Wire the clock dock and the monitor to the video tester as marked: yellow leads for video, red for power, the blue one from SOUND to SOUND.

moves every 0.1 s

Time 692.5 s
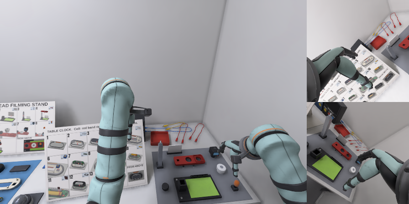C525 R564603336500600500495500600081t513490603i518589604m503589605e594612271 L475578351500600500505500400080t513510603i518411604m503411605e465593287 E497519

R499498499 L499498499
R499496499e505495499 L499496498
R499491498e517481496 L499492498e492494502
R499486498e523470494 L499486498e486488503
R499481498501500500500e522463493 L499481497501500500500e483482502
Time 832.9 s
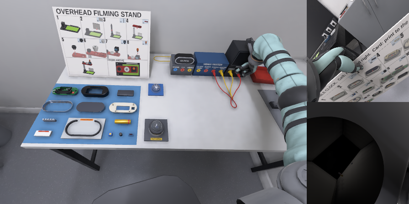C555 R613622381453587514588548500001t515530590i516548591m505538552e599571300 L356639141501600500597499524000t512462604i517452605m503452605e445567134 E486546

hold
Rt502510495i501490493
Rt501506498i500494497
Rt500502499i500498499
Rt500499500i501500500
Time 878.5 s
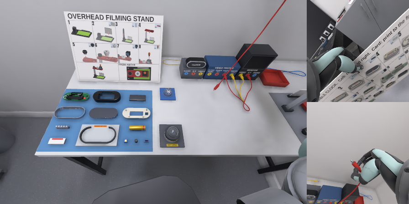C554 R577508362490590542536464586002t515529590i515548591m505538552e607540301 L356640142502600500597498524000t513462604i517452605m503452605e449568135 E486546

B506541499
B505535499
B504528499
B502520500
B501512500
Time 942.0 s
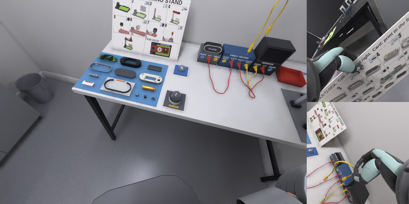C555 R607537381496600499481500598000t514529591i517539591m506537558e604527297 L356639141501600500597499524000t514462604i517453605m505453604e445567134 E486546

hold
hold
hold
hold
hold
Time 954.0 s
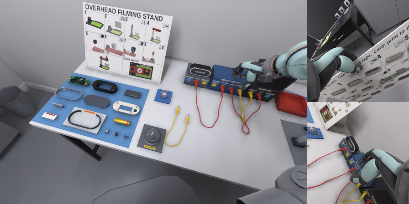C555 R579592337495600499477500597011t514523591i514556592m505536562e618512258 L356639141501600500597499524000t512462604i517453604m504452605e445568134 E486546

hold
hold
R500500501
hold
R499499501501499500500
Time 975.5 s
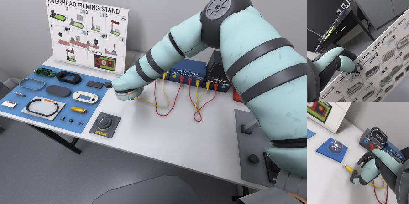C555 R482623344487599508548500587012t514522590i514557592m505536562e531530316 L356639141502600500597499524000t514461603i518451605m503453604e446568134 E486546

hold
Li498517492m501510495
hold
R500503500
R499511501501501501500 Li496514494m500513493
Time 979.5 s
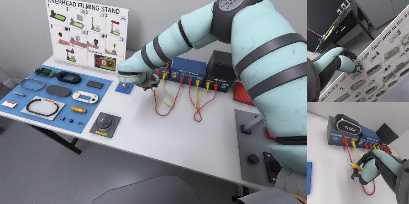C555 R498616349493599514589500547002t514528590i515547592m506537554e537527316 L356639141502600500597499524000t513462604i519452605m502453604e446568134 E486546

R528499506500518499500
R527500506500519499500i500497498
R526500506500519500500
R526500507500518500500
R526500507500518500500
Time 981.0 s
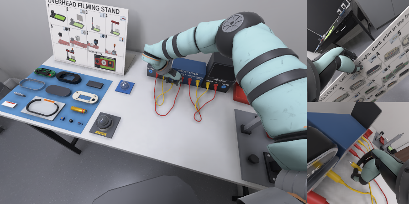C555 R525622362504599515597500474003t515528590i515548592m506538553e545538320 L356639141502600500597499524000t513462604i519452605m502453604e446568134 E486546

Rm500499502 Lt500475486i497517491
R501499501
R501500503499501500500
R502501504499503500500
R503501504499503501500
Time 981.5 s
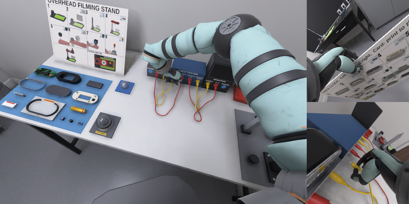C555 R525623363505599514596499472003t515527590i515548592m506537555e544539320 L356639141502600500597499524000t512462604i520453604m501452605e446568134 E486546

R503501504 Lt501475486i497516492m503512494
R502500504500500500500
R502498504
R502498504 Lt504475487i502518492m500511495
R502499504
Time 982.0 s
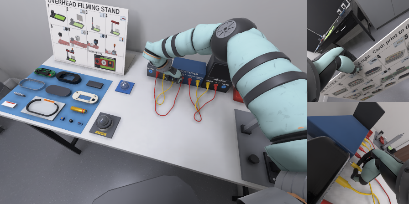C555 R526623365505599513596500471003t515527590i515548592m506537555e543541320 L356639141501600500597499524000t509462603i514453604m505452605e446568134 E486546

R502499504
R503499504
R503499504 Lt505474486i498515492m499512494
Rt501503499i501497498m500500501
Lt507474486i498513493m500513493
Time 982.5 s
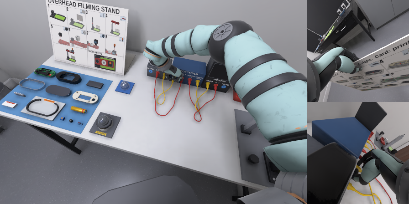C555 R527623367505599513596500471002t514527590i515547592m506537555e542542320 L356639141501600500597499524000t508462603i518456604m504451606e446568134 E486546

Rt501503499
Ri500497499 Lt508474486i499514493
Rt500504499i500496499
R502499503t501506498i501494497m500500499
R503499505t501507498m500500498 Lt508473485m498513493
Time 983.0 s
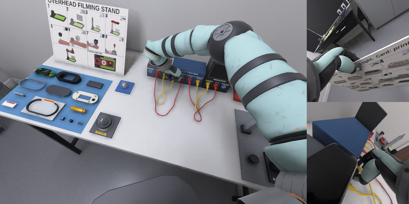C555 R527623368504599513596500471000t514529590i516546592m506537556e542543320 L356639141501600500597499524000t510462604i518455604m506451605e446568134 E486546

R503499506t502507497i501493496
R503499507t503508496i502491495m500501498
R503500507t503510496i502490494
R503500507t503511495i502489493 Lt509473485
Rt504512494i501487491
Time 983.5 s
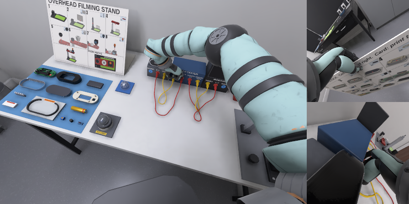C554 R527623371504599513596500471000t512530589i517547592m506538553e541545320 L356639141501600500597499524000t510462604i518454604m504451605e446568135 E486546

Rt505513493i502486490
R501500501
R501500499i503486491
R501500497 Lt509473484
R500500496
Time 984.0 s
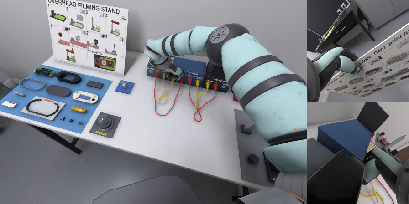C555 R527623370505599514596500471000t514530589i516546591m506538553e541544320 L356639141501600500597499524000t511462604i518454604m504452605e446568134 E486546

hold
hold
R501498496t502510496i502490495
R501496496t500503499i500497499 Lt509474485i498517491
Rt500499500i500501500
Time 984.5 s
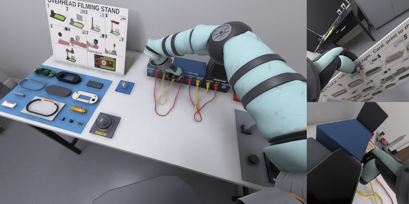C555 R527623369505599514596500471001t514529590i516546592m506538553e542542319 L356639141502600500597499524000t512462603i519453605m504452605e446568134 E486546

R501498497t500499499i500501499
R500498496t500499499i500502499
R500498496t500498500i500502499
R500498496t500497501i500503500
R500499496t500497500
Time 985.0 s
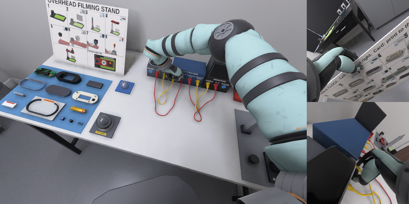C555 R527622367505599513596500471006t514525590i515550591m506538553e542542320 L356639141501600500597499524000t514462604i520453605m504452605e446568134 E486546

Rt500499500i499503500m500499503
Rt500501500i499503500m500500505
Rm500500505
Rm500500505
Rm500499504
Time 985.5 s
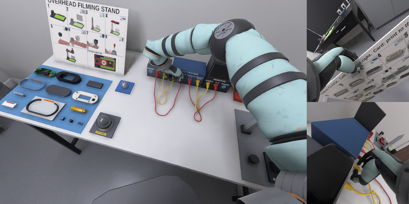C555 R526622367505599513596500471008t514525590i515553591m506537559e542541320 L356639141501600500597499524000t514462604i520453605m504452605e446568134 E486546

Rm500499503
R501499499
Rm500500501
hold
hold
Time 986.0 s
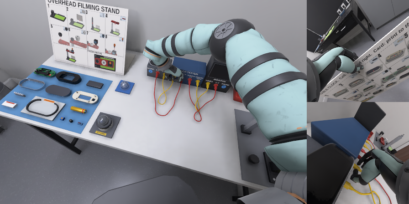C555 R526622367505599513596500471007t514525590i515554591m506536562e542541320 L356639141501600500597499524000t514462604i520453605m504452605e446568134 E486546

Rt500504500i500495500
hold
Lt508473485i496518491
Rt500497500i500495500
Rt500499499i500498499
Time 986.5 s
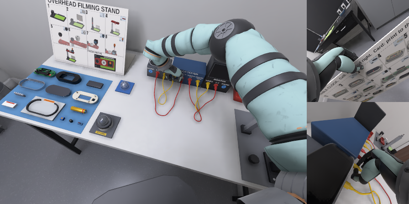C555 R526622367505599513596500471003t514527590i515549592m506537562e542541320 L356639141501600500597499524000t514462604i519453605m504452605e446568134 E486546

R501499499t501505497i501494496m500500498
Rt502511495i502492494m500500497
Rt502511495i502491495
Rt501512495i502490495m500500497 Lm500510494
hold
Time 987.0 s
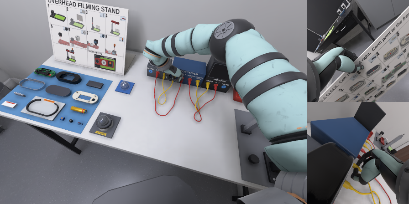C555 R526623367505599513596500471001t515528590i517548591m506537559e542541320 L356639141502600500597499524000t515462604i519452605m503454604e446568134 E486546

Ri501489494m500500497
Rt501512494 Lt507473484m502508495
hold
Rm500500498
hold
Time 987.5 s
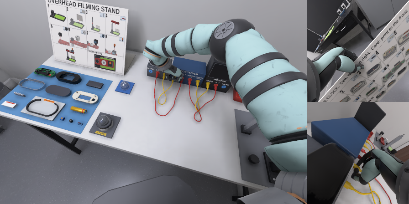C555 R526623367505599514596500471001t514529590i515548592m506537555e542541320 L356639141502600500597499524000t516462604i519452605m504454604e446568134 E486546

hold
R502498501t502514493i503486492m500501498
R503499504t502514492i503486491
R503499506t503515492i503485490 Lt504474485i498520490
R503499508
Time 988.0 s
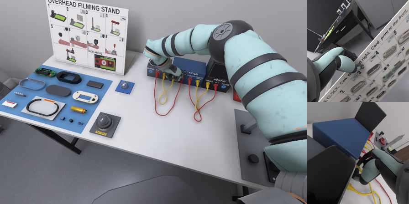C555 R527622368505599513596500471001t513529590i515548592m506538553e542542320 L356639141502600500597499524000t516462604i518452605m505454604e446568135 E486546

R504499509
R504500509
R503500507
Lt503474485i501519490m499506497
R503500503
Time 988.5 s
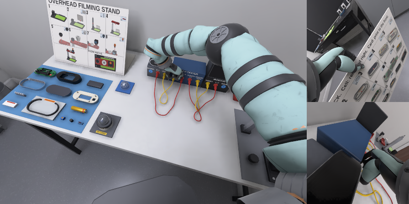C554 R527622370505599513596500471000t512530590i516548592m506538553e541544320 L356639142502600500597499524000t517462604i516452605m504456603e446568135 E486546

R502500500
R501500498 Lt501475485i501520490m500504498
R501499497
hold
R501499498 Lt500475486i500521490m501504499
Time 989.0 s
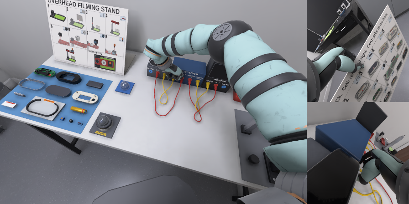C555 R527622369505599514596500471001t514529590i516547592m506538553e542542319 L356639141501600500597499524000t517461603i516451605m503456603e446568134 E486546

hold
hold
Lt499475486i499522489
R502500498
hold
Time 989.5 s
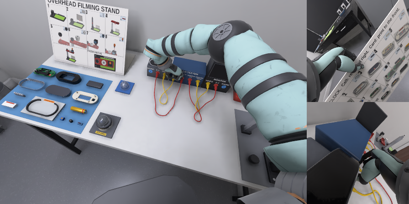C555 R527622369505599514596500471001t514529590i516547592m506538553e542542319 L356639141502600500597499524000t516461604i517451605m504454605e446568134 E486546

Lt499475485i500521489m500507496
hold
hold
R501499499
hold
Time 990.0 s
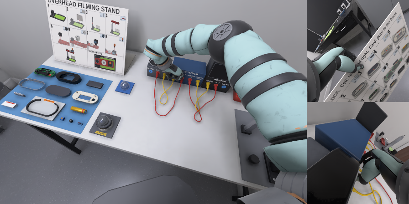C555 R527622369505599513596500471001t514529590i516547592m506538553e542542319 L356639141502600500597499524000t515461604i516451605m503455604e446568134 E486546

Lt499475486m501505498
hold
hold
hold
hold
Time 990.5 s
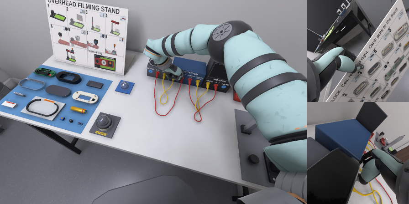C555 R527622369505599513596500471001t514529590i516547592m506538553e542542319 L356639141501600500597499524000t515462604i516452605m504454605e446568134 E486546

Rt504515492 Lt498475486
Rt503511495i502489493
Rt501503499i500497499
Rt500499500i501500500
Rt500499500i501502500
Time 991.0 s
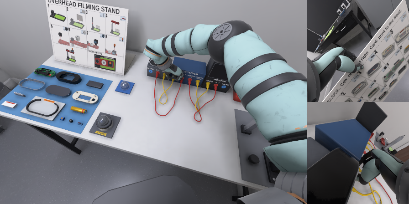C555 R527622369505599513596500471002t514528590i515547592m506538553e542542319 L356639141502600500597499524000t514462604i516452605m504454605e446568134 E486546

R501499500t500498500i500502500
Rt500498500i500503500
Rt500494500i499508499m500500502
Rt500494501m500500505
Rt500497500i499505500m500498506 Lt498475486
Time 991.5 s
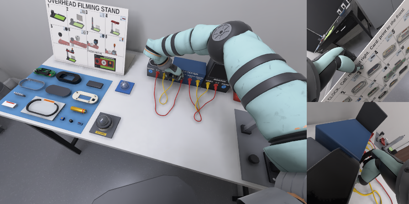C555 R527622369505599513596500471011t514523590i516555591m506537555e542542319 L356639141501600500597499524000t514462604i516452605m504453605e446568134 E486546

Rm500499506
R501497498i499501501m499500505
R501490494
R500481491i499500500
R500472490m500500501
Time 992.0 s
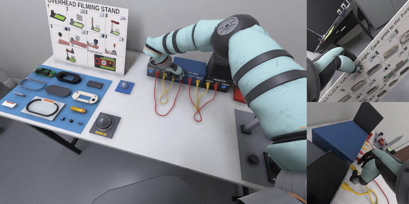C555 R527619367504599514596500471012t514522590i514557592m505537562e543538319 L356639141501600500597499524000t513462604i516452605m503453605e446568134 E486546

R501463491 Li500520490m500508496
R501455493
R501449494
R503447493
R504448490
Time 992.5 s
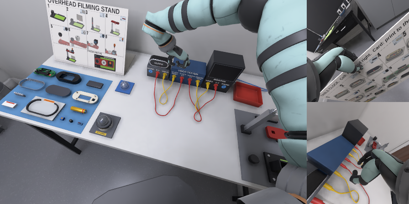C555 R527594363504599514596500471012t514522590i514557592m505537562e548519316 L356639141501600500597499524000t512462604i518453605m503452605e446568134 E486546

R505451486
R505459484
R503476490
Li498518491m501510495
hold
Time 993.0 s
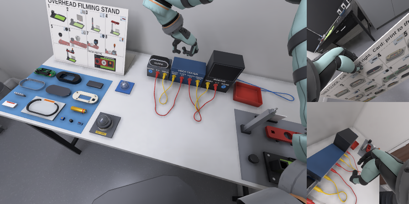C555 R528578358504599514596500471012t514522590i514557592m505537562e551507311 L356639141501600500597499524000t512462604i518453605m502452605e446568134 E486546

hold
B500499499
R502498498 B501496491
B503490478
Lt502474485m502512494 B504483463
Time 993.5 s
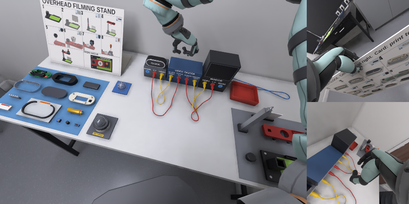C554 R528578358505599514596499471012t514522590i514557592m505537562e553507311 L357640142502600500597498524000t510462604i520454604m502451606e447568135 E486546

B505477451
B506473441
B506469433
Lt504474485 B507467429
B507467428
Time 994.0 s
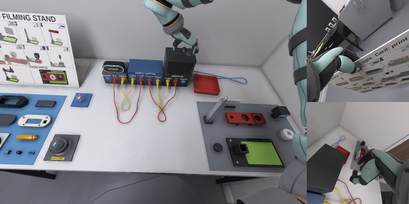C555 R528578357504599513596500471012t514522590i514557592m505537562e552507310 L356639141501600500597499524000t510462604i520455604m504451606e446568134 E486546

B506469431
B506471438
B505475447
Lt506474485i496515492 B504481458
B503487472
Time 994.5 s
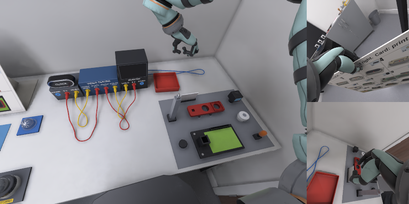C555 R528578357504599513596500471012t514522590i514557592m505537562e553507309 L356638141501600500597499524000t510462604i520455604m504450606e445568135 E486546

B502494487
hold
hold
hold
hold
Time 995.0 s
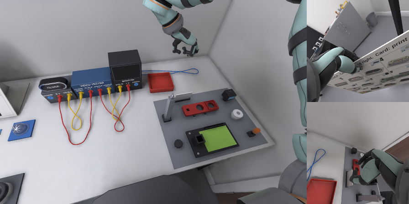C555 R528578357505599514596499471012t514522590i514557592m505537562e552507311 L356639141502600500597498524000t511462604i520455604m504451606e446568134 E486546

Lt507473485
hold
hold
hold
R506503504500492500500t500501500i500499499
